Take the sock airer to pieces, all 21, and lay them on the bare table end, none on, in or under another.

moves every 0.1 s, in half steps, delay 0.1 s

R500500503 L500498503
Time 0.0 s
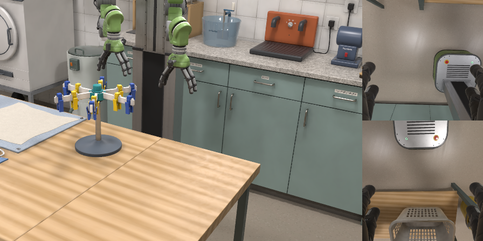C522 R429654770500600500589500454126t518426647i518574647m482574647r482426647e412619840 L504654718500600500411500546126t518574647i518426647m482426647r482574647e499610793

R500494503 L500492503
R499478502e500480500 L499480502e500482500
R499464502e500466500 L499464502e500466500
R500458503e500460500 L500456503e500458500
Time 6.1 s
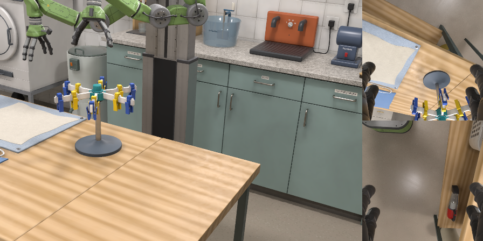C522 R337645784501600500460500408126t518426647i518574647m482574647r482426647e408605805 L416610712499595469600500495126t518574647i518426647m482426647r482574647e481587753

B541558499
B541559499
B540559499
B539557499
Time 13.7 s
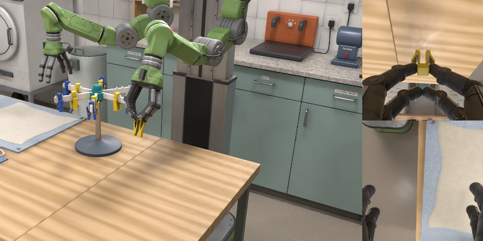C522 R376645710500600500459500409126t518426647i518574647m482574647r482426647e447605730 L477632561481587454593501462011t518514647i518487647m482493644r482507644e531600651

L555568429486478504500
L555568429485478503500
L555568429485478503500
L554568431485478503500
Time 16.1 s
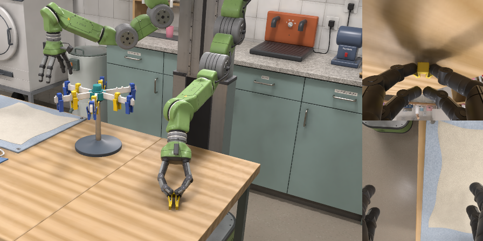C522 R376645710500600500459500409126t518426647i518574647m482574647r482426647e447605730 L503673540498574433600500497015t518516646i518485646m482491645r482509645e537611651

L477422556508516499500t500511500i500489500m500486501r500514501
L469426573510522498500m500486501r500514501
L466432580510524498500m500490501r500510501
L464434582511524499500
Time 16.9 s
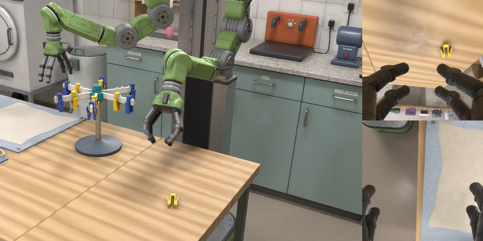C522 R376645710500600500459500409126t518426647i518574647m482574647r482426647e447605730 L490646568482582445595500469038t518527646i518473647m482473647r482527647e541611667

L463434583511524496500
L462436585511526496500
L462438588512526494500
L462444591512526494500
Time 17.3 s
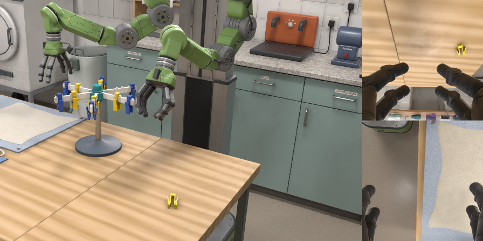C522 R376645710500600500459500409126t518426647i518574647m482574647r482426647e447605730 L482632586476586454588500452039t518527646i518472647m482473647r482527647e541607671

L461450592512526494500
L460458596511526493500
L460466599511528493500e489480514
L459476601511528493500e487484513
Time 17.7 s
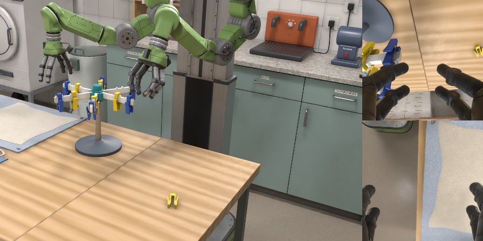C522 R376645710500600500459500409126t518426647i518574647m482574647r482426647e447605730 L472621609472590467576499435039t518527646i518472647m482473647r482527647e539602676

L459486601510528490500
L459498604510528490500
L462506603509526492500
L467512592508522494500
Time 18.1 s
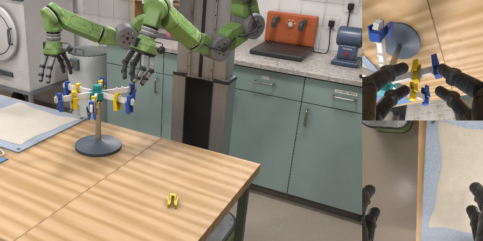C522 R376645710500600500459500409126t518426647i518574647m482574647r482426647e447605730 L464618628472593477563499423039t518527646i518472647m482473647r482527647e538599678

L476516574505518494500
L487510544
L497504516503504500500
hold
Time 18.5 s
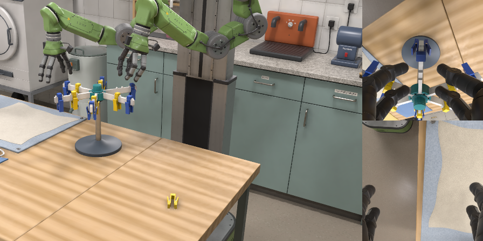C522 R376645710500600500459500409126t518426647i518574647m482574647r482426647e447605730 L458621644474595483553499415039t518527646i518472647m482473647r482527647e537599682

hold
L503520500t500498500i500504500m500503500r500497500
L503538500t500495500i500506500m500505500r500495500
L503536500500502500500i500506500m500505500r500495500
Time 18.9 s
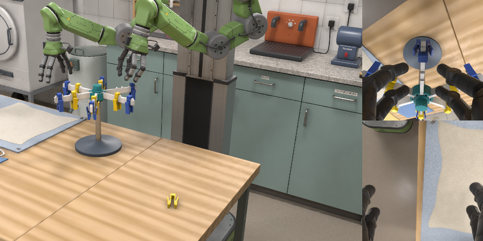C522 R376645710500600500459500409126t518426647i518574647m482574647r482426647e447605730 L458624643474595484553500415035t518526646i518474647m482474647r482526647e538601682

L503522500t500495500i500506500m500505500r500495500
L502510501t500496500i500506500m500505500r500495500
Lt500495500i500506500m500505500r500495500
Lt500496500i500506500m500505500r500495500
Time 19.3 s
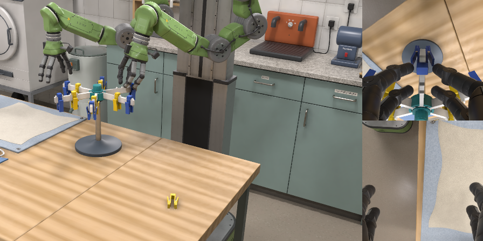C522 R376645710500600500459500409126t518426647i518574647m482574647r482426647e447605730 L458629643474595484552500415023t518520646i518481647m482480647r482520647e538602682

L504500501t500496500i500506500m500505500r500495500
Lt500496501i500506500m500505500r500495500
L504496501t500495500i500502499m500506500r500494500
L502486501t500497498i500507497m500505498r500495498
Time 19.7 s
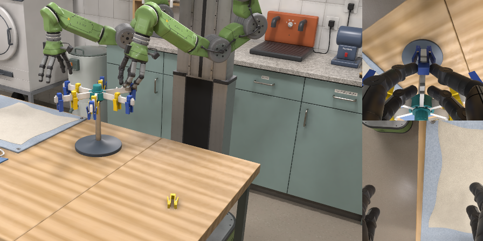C522 R376645710500600500459500409126t518426647i518574647m482574647r482426647e447605730 L458629643474595484552500415013t518515647i518486648m482487647r482513647e539602682

L502472501t500493496i500514494m500510495r500490495
L503452500t500490495i500519491m500513493r500487493
L504440501i500517492
L504434501t500488495i500517493m500509496r500491496
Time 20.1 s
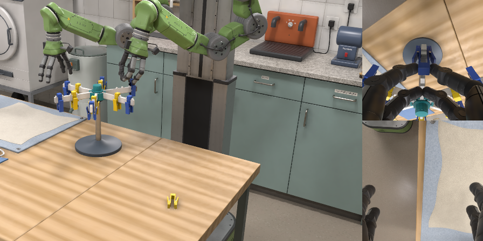C522 R376645710500600500459500409126t518426647i518574647m482574647r482426647e447605730 L458623643473595484552500415011t518515646i518488646m482494644r482506644e537599682

L503438503
L502460501
hold
L503498500
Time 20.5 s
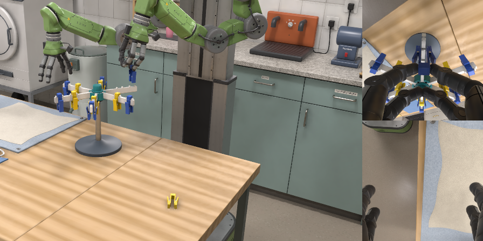C522 R376645710500600500459500409126t518426647i518574647m482574647r482426647e447605730 L458611643473595484552500415010t518515646i518488647m482494643r482506643e535592680

hold
L505498497500498500500t500489496i500516494m500507497r500493497
L509488474499494502500t500491497i500513495m500505498r500495498
L515476447496488505500t500492497i500512495m500504499r500496499
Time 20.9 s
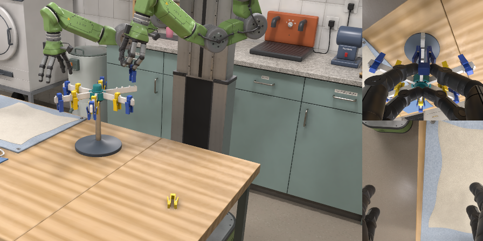C522 R376645710500600500459500409126t518426647i518574647m482574647r482426647e447605730 L459611642474595484553500415010t518515646i518488647m482494643r482506644e535592680

L520472421495484506500t500493497i500511495m500502499r500497499e492498475
Re498500499 L525476407494480508500i500510496m500502499r500498499e488504467
L528486399492478509500t500494498i500509497m500501500
L528498399492476509500i500508497r500499500
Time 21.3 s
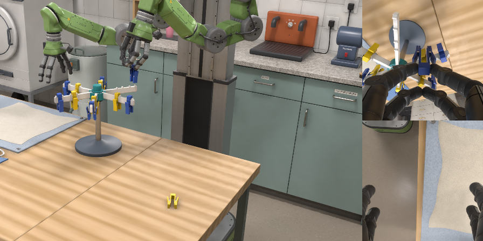C522 R376645710501600500459500409126t518426647i518574647m482574647r482426647e447605730 L462606625472593477563500423011t518515646i518488647m482493644r482506644e533592675

L530512400491476508500
L528524402491476508500t500494498r500499500
L527534406489478507500i500508497m500501499
L528544409489478507500
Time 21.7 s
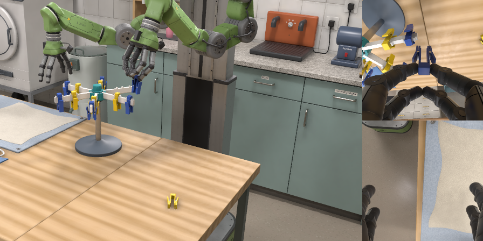C522 R376645710500600500459500409126t518426647i518574647m482574647r482426647e447605730 L467609603471590468576501435011t518515647i518488647m482493645r482507645e532595668

L528552415489478507500r500499499
L529558417489478507500
L526564421491480505500
L525568422491480505500
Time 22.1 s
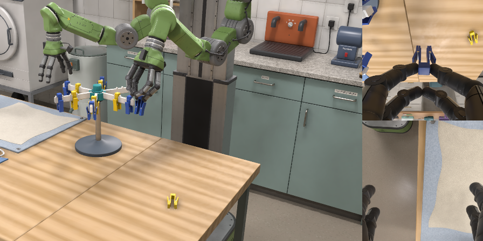C522 R376645710500600500459500409126t518426647i518574647m482574647r482426647e447605730 L473621584473587458585501447011t518515647i518488647m482493644r482507644e533601664

L526568423489480504500
L526568423488480506500
L525568425488480506500
L525568425489480504500
